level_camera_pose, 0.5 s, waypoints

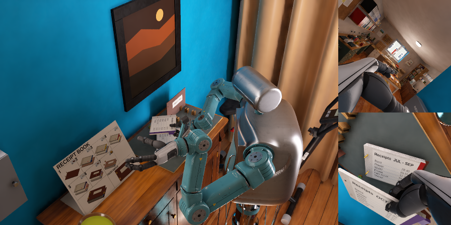R -22 1182 1470, -90 -3 43, -9 99 -12, 1, tips 15 36 125, 24 52 124, 6 53 125. L -134 728 793, -97 0 24, 24 0 97, 96, tips 15 12 123, 21 -106 124, 4 -106 125. Base. Camera 1339, -2 59 81, 100 3 0
R495795618410497543491599488001t500500500i500500500m500500500 L467682448403500524524500597096t500500500i500500500m500500500 B500500500

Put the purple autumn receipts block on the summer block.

R497801618409495542489599488000t500530487i496488495m499487493
